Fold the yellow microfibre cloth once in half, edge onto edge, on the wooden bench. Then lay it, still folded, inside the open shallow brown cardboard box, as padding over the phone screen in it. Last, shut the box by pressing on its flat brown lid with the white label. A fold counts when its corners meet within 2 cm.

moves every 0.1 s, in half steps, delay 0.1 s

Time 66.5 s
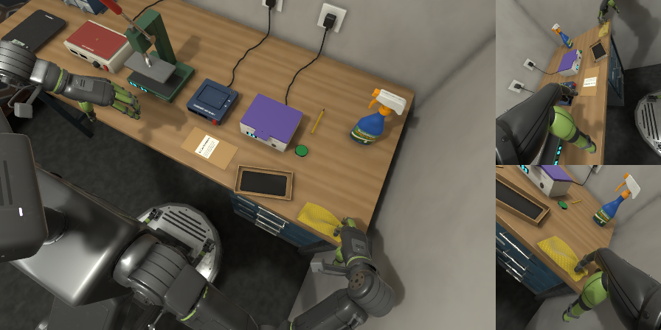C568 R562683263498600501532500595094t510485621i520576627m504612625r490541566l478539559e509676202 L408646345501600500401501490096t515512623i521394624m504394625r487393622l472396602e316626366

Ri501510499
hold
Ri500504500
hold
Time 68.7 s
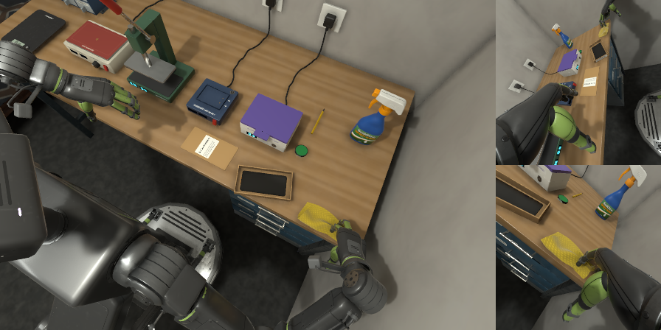C568 R560689263493600500537503593096t510485621i521588626m505612624r490541566l478539559e507678201 L408646345501600500401501490096t515512623i521394624m504394625r487393622l472396602e316626366

R498504501496500501500i501489501
Ri501489501
Ri500490500
Ri500488500
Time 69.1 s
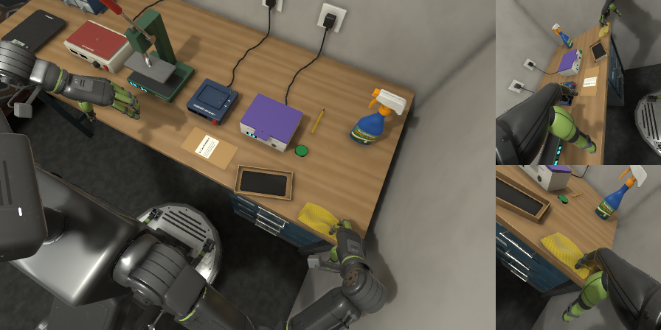C568 R560688263494600499537503593096t510485621i522580627m504612624r490541566l478539559e507678201 L408646345501600500401501490096t515512623i521394624m504394625r487393622l472396602e316626366

Ri499488499
Ri499488499
Ri499489499
hold
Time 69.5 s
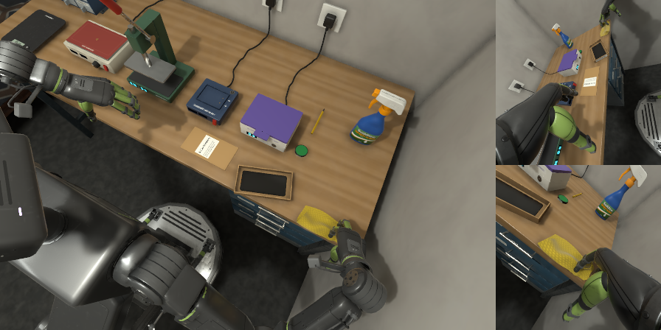C568 R560688263494600499537503593090t510485621i521568626m504611625r490541566l478539559e507678201 L408646345501600500401501490096t515512623i521394624m504394625r487393622l472396602e316626366

R500506500i500494499
hold
hold
hold
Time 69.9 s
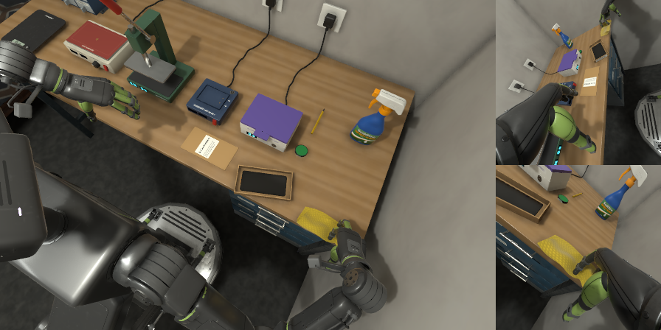C568 R560688263494600499537503593088t510485621i521564626m504611624r490541566l478539559e507678201 L408646345501600500401501490096t515512623i521394624m504394625r487393622l472396602e316626366

R498492501
R498478501
R493466496501502498500
R486464490506504494500
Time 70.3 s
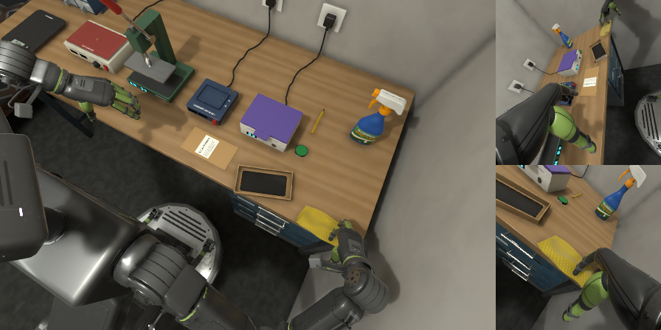C568 R559685262494600499537503593087t510485621i521562625m504612625r490541566l478539559e507677201 L408646345501600500401501490096t515512623i521394624m504394625r487393622l472396602e316626366

R475472480511506488500
R467480475516510485500
R467488475515510487500
R476492482510508491500
